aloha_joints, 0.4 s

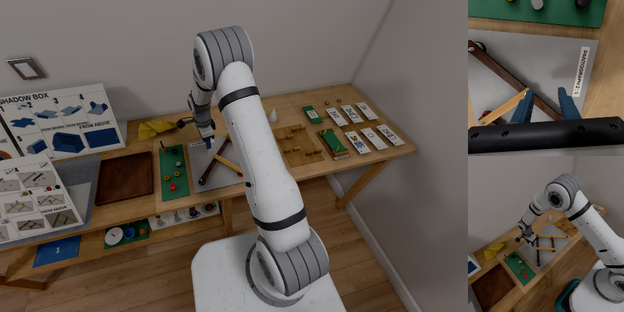R joints -11 46 98 -1 36 -89, 613 104 97, 0 -1 -100, 98 18 0, 39. Torso joints 580. Base. Head -14 53. Camera -4 132 803, 58 -14 -80, -24 -97 0
[-0.191, 0.809, 1.708, -0.023, 0.626, -1.546, 0.35, 0.580, 0.000, 0.000, 0.000, -0.243, 0.925]

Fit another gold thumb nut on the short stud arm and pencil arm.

[-0.313, 0.783, 1.769, -0.012, 0.591, -1.544, 0.35, 0.580, 0.000, 0.000, 0.000, -0.243, 0.925]
